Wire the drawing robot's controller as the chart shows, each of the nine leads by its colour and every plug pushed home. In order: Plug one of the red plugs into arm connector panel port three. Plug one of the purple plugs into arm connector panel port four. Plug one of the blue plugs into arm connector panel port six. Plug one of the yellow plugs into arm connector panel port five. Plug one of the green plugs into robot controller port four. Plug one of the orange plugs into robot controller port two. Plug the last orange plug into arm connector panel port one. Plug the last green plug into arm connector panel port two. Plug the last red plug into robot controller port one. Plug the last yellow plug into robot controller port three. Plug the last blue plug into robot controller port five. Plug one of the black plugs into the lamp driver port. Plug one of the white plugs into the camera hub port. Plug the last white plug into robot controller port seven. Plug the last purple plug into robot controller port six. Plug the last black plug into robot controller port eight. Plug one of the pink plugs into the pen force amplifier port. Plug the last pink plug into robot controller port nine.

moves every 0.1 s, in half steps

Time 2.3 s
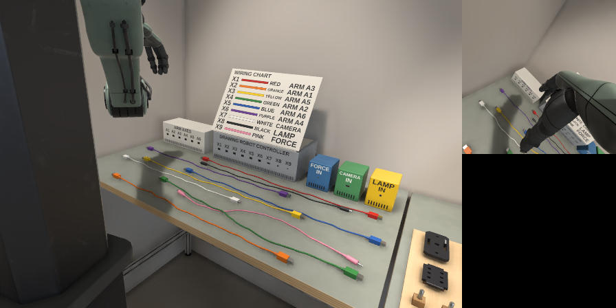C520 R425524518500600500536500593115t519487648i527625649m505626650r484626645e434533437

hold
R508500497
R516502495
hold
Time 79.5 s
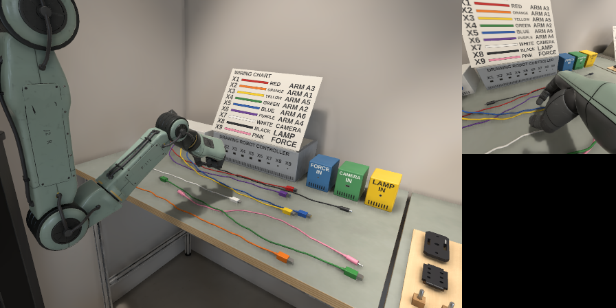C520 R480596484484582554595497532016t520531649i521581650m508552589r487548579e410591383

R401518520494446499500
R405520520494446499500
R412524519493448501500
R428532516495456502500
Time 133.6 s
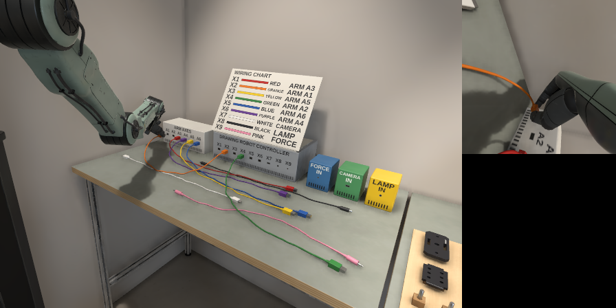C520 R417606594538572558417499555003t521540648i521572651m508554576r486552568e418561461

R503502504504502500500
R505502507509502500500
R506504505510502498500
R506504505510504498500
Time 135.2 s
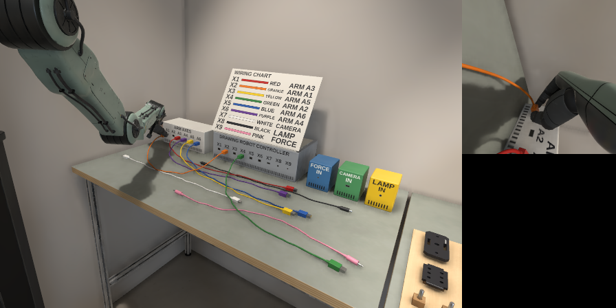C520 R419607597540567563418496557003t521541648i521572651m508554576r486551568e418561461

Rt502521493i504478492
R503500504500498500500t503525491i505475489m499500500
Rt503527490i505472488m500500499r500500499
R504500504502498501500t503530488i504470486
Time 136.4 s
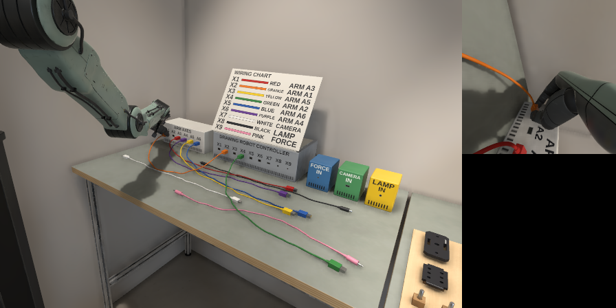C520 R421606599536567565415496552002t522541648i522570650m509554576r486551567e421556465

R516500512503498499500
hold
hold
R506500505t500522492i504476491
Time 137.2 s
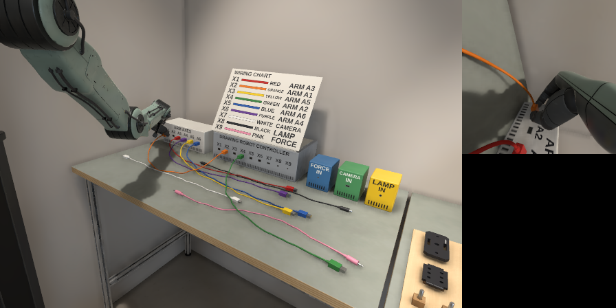C520 R421606599535567565414496551004t522540648i521573651m509554576r486551567e421557464

R500500500i500500499
R498500499t500497500i500502500
Rt499494500i499504500m500499503r500499503
R498500499t498494500i499504500m500497505r500498507
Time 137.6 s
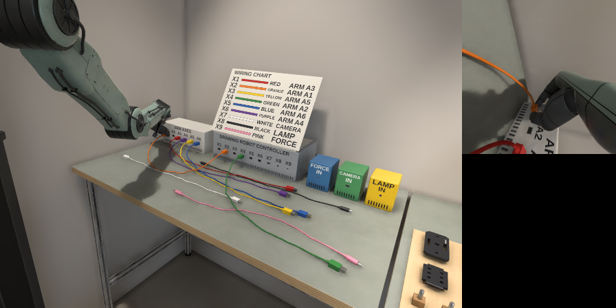C520 R421606599536567565414496551008t522537648i521576650m509553577r487551568e421557464

R498496499t498498500i499502500m500499508r500497508
R495482493t499497500i500503500r500499507
R491466482t499498500i500503500m499500503r500500505
R491452469502502501500m499500503
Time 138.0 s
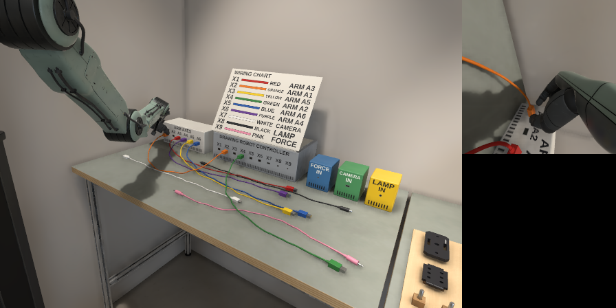C520 R419602598535567565414496551014t520533648i521580650m508552584r487549578e420560462

R490446457502504501500r500500502
R498454445499506502500m500500503
R512464435499510502500m500500503
R531476424499516502500
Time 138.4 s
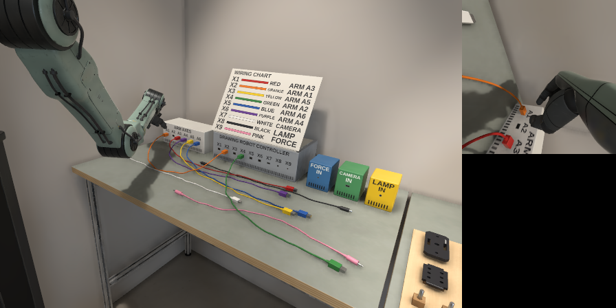C520 R419592586538567564417494555015t520532648i521581650m508551588r487549579e419570451

R552490412498522504500m500501502
R571500401497526505500
R577504398497526505500
R579504398497528505500
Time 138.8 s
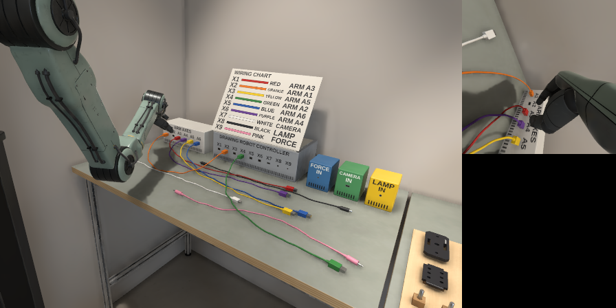C520 R433591564545569556428492568016t520532648i521581650m508552590r487549579e421580434

R580506397497528505500
R580506397496528503500
R579506398496528503500
R579506398497528505500
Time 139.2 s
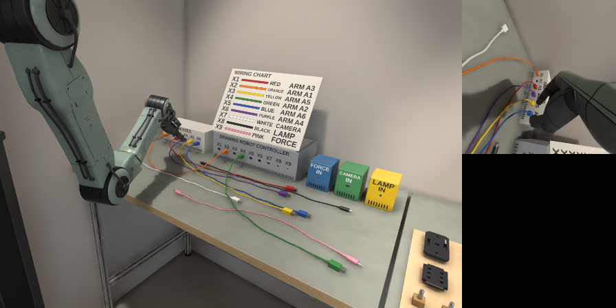C520 R451592541553572545443490582016t520532648i521581650m508552590r487549579e422587417

R580506397497528505500
R582506398496528504500
R582506398496528503500
R579506398496528503500
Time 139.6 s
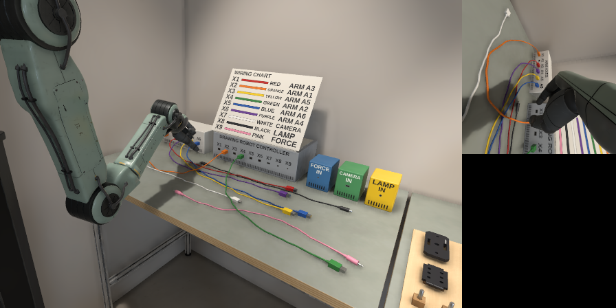C520 R469593517558575533461489592016t520532648i521581650m508552590r487549579e420590402

R579504398497528505500
R582506398497528505500
R582506398496530503500
R582506398496530503500
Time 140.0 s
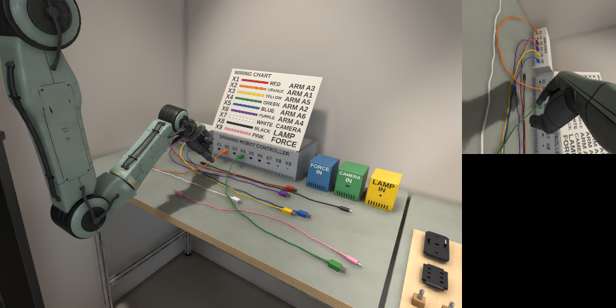C520 R486594494560578520481489598016t520532648i521581650m508552590r487549579e417591392

R582506398496528504500
R582504398496528504500
R582506398496528504500
R582506398498528504500
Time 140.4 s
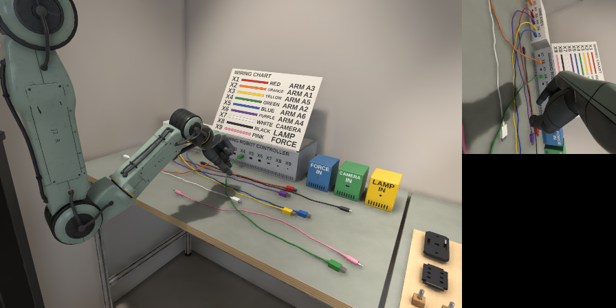C520 R504595471559580507502490599016t520532648i521581650m508552590r487549579e416592389

R582504398498528504500
R582504398496528504500
R583506398496528504500
R584506397496528504500
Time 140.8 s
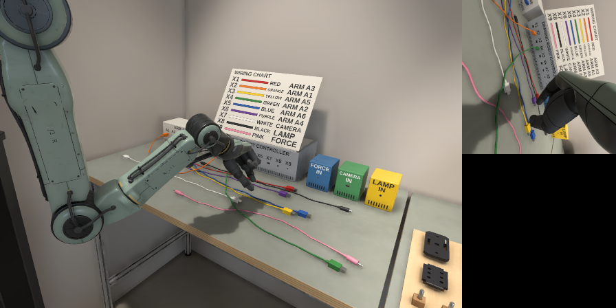C520 R521597448556583495522491597016t520532648i521581650m508552590r487549579e419591390

R584504397496528504500
R582504398496528504500
R584504397496528503500
R584504397498528504500
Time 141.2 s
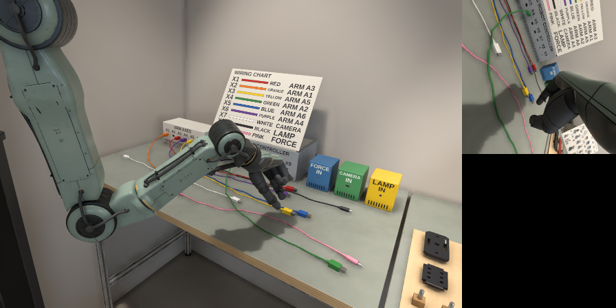C520 R539598424550585482542494591016t520532648i521581650m508552590r487549579e428591391

R583506396497528505500
R583506396496528504500
R583506398496528504500
R578512405498526504500
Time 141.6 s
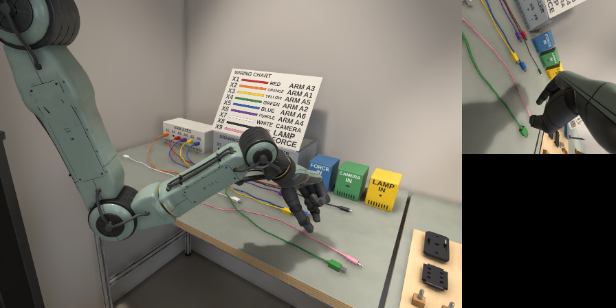C520 R557599401541586471560498580016t520532648i521581650m508552590r487549579e442588388

R564524420498520504500
R548534439496516503500
R529536463498510499500
R515532483498504499500
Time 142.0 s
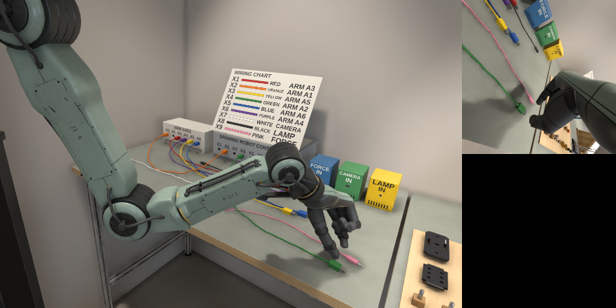C520 R567606387536587466569500572016t520532648i521581650m508552590r487549579e449585386

R505520494498502499500
hold
hold
hold
hold
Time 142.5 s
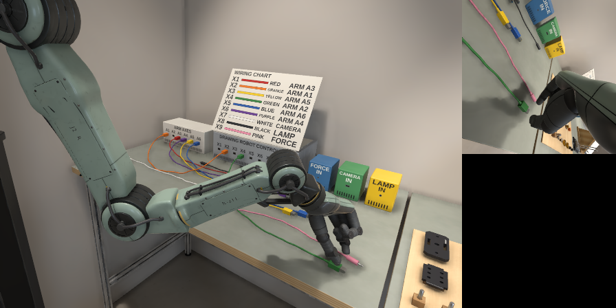C520 R568608386536587465570500572016t520532648i521581650m508552590r487549579e449585386

hold
hold
R496506504493498492500
R490514511486496484500t500504499i500495499m500500499r500500499
R485522517480494477500t500501500i500498500m500501500r500500501
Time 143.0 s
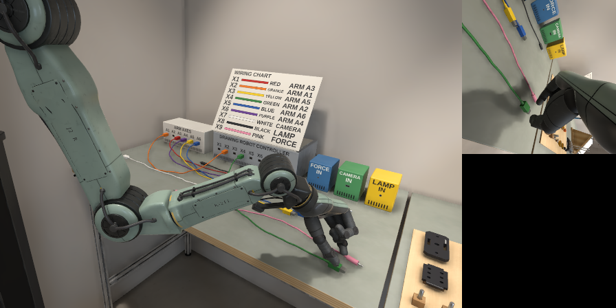C520 R567610388543581460568500573013t520534648i521579650m508552589r487549579e445587387

R485528517477494475500t500502500i500497500m500500499r500499500
R489530513482494482500t501506499i501494499m500500497r500500498
R495526506492496489500t500499500i500499500m500500501r500501500
R499524502i499503501r500500501
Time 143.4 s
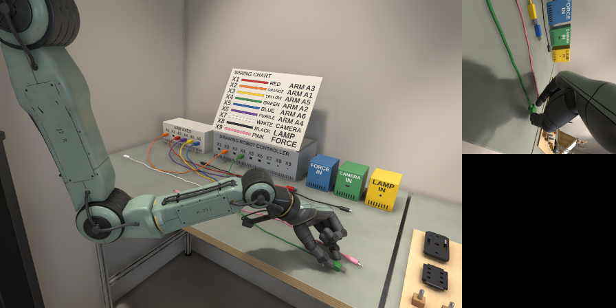C520 R565616390553571454566500575010t520536648i521576650m508552589r487549579e434590388

R500518500t499496501i499504501m500500502
R500508500
Rt500501501i500497500
Rt500505500i501494500
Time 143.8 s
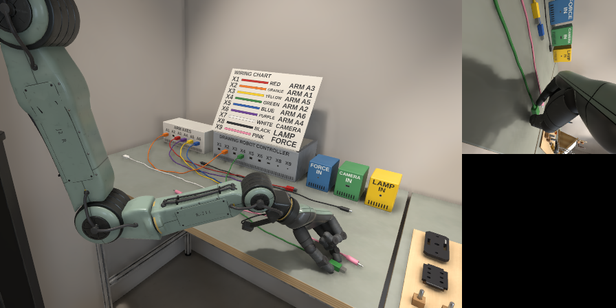C520 R566617390554571454566500576012t519534649i520578651m508553590r487548580e433590388

Rt500506500i501493500
Rt500506500i501493500
Rt500505500i501493500
Rt500505500i501492499
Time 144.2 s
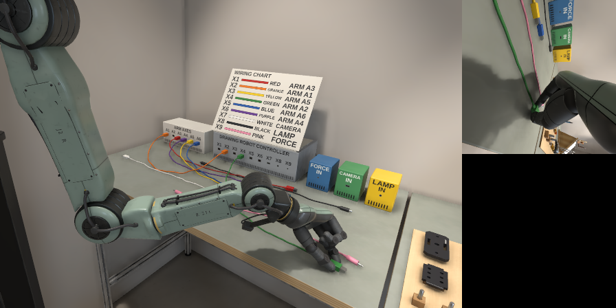C520 R566617390554571454566499576004t519539649i521572652m508553590r487548580e433590388

Rt500504499i501493498r500500499
Rt501510496i502488495m500500497r500500497
Rt502516494i503482493m500499496r500500496
Rt502517494m500500496r500500496
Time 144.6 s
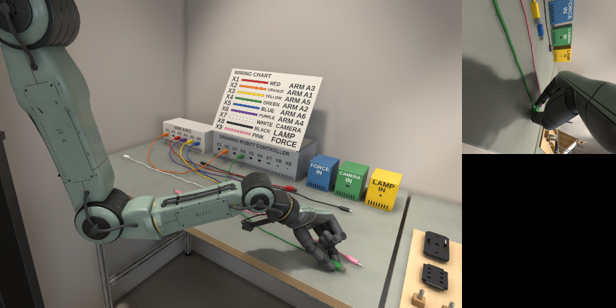C520 R566617390554571454566499576002t519540648i521570650m508552586r487548576e433590388

Rm500500496r500500496
Rm500500496r500500497
Rm500500496r500501497
Rm500500496r500501497
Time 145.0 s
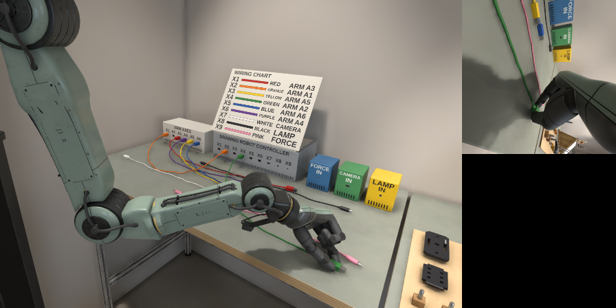C520 R566617390554571454566499576002t519540648i521571650m508553581r487549572e433590388

hold
R500498500m500500496r500501497
R500482500
R500460500t502513496i503485495m500501497r500501498
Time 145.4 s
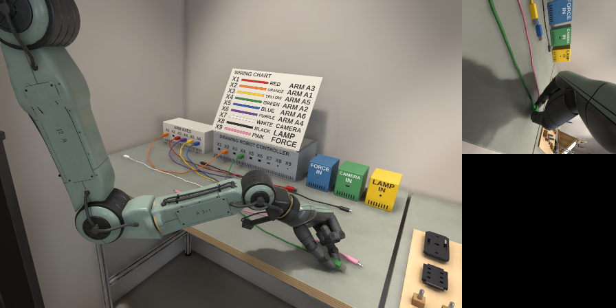C520 R565614390554571454565500576002t519540648i521570650m508553577r487550569e434590388

R495432506t501508498i501490497r500501498
R488414516500498500500t501507499i501492498m500501499r500502499
R475406532500492500500t501508498i501491497
R460412549500486500500t502511497i502489497
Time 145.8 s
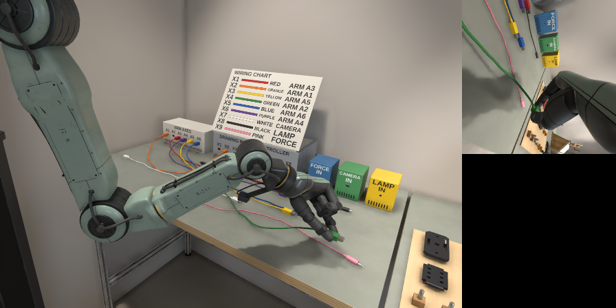C520 R561596395556570456562499578004t519539649i521570650m508554576r487552568e436589389

R444432568499482502500t502513496i502488496
R433456581499478502500t502514496i502486496
R425476593500474500500t502515495i502484494
R420492599502472501500t503517495i503483494
